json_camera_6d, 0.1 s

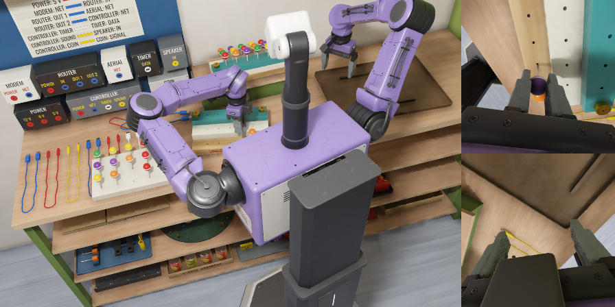R 390 -307 1595, 9 68 73, 80 39 -46, 94. L 34 -93 1533, 11 67 73, 34 -72 61, 24. Base. Camera 1159, -9 -68 -73
{"right": {"position": [0.390, -0.307, 1.595], "rotation": [0.599, -0.619, 0.507, 0.796, 0.389, -0.464], "gripper": 0.094}, "left": {"position": [0.034, -0.093, 1.533], "rotation": [-0.935, -0.182, 0.304, 0.338, -0.715, 0.612], "gripper": 0.024}, "base": [0.000, 0.000, 0.000]}

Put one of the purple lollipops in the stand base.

{"right": {"position": [0.390, -0.308, 1.595], "rotation": [0.600, -0.619, 0.507, 0.795, 0.391, -0.464], "gripper": 0.094}, "left": {"position": [0.036, -0.088, 1.538], "rotation": [-0.935, -0.183, 0.303, 0.338, -0.715, 0.612], "gripper": 0.018}, "base": [0.000, 0.000, 0.000]}
